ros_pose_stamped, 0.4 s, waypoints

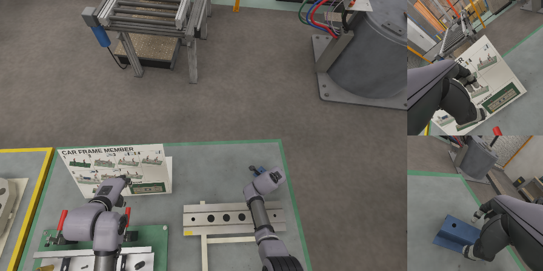R 456 -320 38, 0 0 -100, 55 -84 0, 33, tips 15 13 124, 23 79 126, 5 44 74, -11 40 66, -27 38 60. L 341 281 262, 0 0 -100, -100 0 0, 44, tips 15 -17 124, 23 -76 125, 5 -76 125, -11 -40 66, -27 -37 59. Base. Head 0 64. Camera 222 0 985, 44 0 -90, 0 -100 0
right_pose: {position: {x: 0.4556, y: -0.3195, z: 0.0384}, orientation: {x: -0.958, y: -0.287, z: -0.001, w: 0.001}}
right_gripper: {position: 0.0329}
right_thumb: {thumb_x: 0.0150, thumb_y: 0.0134, thumb_z: 0.1244}
right_index: {index_x: 0.0234, index_y: 0.0790, index_z: 0.1260}
right_middle: {middle_x: 0.0050, middle_y: 0.0436, middle_z: 0.0743}
right_ring: {ring_x: -0.0113, ring_y: 0.0401, ring_z: 0.0661}
right_little: {little_x: -0.0271, little_y: 0.0377, little_z: 0.0597}
left_pose: {position: {x: 0.3410, y: 0.2808, z: 0.2621}, orientation: {x: 0.706, y: -0.708, z: 0.002, w: 0.001}}
left_gripper: {position: 0.0437}
left_thumb: {thumb_x: 0.0147, thumb_y: -0.0174, thumb_z: 0.1244}
left_index: {index_x: 0.0231, index_y: -0.0763, index_z: 0.1255}
left_middle: {middle_x: 0.0050, middle_y: -0.0759, middle_z: 0.1250}
left_ring: {ring_x: -0.0113, ring_y: -0.0402, ring_z: 0.0658}
left_little: {little_x: -0.0270, little_y: -0.0374, little_z: 0.0594}
base: {forward: 0.0000, left: 0.0000, turn_left: 0.000}
head: {pan: -0.001, tilt: 1.116}

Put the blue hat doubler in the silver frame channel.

right_pose: {position: {x: 0.4556, y: -0.3192, z: 0.0286}, orientation: {x: -0.958, y: -0.287, z: -0.002, w: 0.002}}
right_gripper: {position: 0.0332}
right_thumb: {thumb_x: 0.0152, thumb_y: 0.0129, thumb_z: 0.1244}
right_index: {index_x: 0.0233, index_y: 0.0792, index_z: 0.1260}
right_middle: {middle_x: 0.0050, middle_y: 0.0437, middle_z: 0.0748}
right_ring: {ring_x: -0.0113, ring_y: 0.0400, ring_z: 0.0655}
right_little: {little_x: -0.0270, little_y: 0.0377, little_z: 0.0590}
left_pose: {position: {x: 0.3411, y: 0.2809, z: 0.2621}, orientation: {x: 0.706, y: -0.708, z: 0.002, w: 0.001}}
left_gripper: {position: 0.0438}
left_thumb: {thumb_x: 0.0148, thumb_y: -0.0171, thumb_z: 0.1247}
left_middle: {middle_x: 0.0050, middle_y: -0.0757, middle_z: 0.1249}
left_ring: {ring_x: -0.0114, ring_y: -0.0402, ring_z: 0.0659}
left_little: {little_x: -0.0273, little_y: -0.0376, little_z: 0.0592}
base: {forward: -0.0002, left: 0.0002, turn_left: 0.000}
head: {pan: 0.002, tilt: 1.116}
